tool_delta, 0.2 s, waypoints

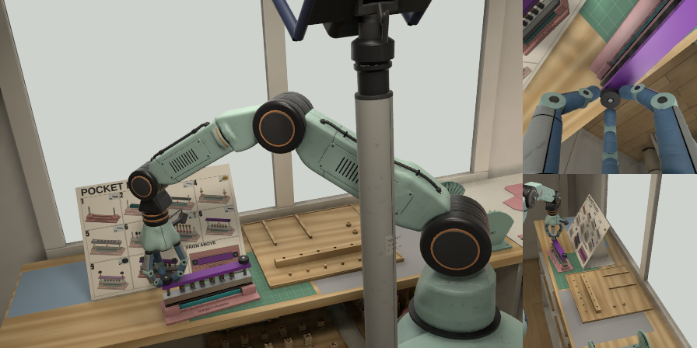R -282 678 1034, -1 100 0, 49 0 -87, 30, tips 0 -23 146, 20 11 146, -20 12 146. Base. Camera 787, -3 38 92, 100 7 0

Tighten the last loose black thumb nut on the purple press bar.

R500500500500500452499t500501500i500500500m501499500 B500500500
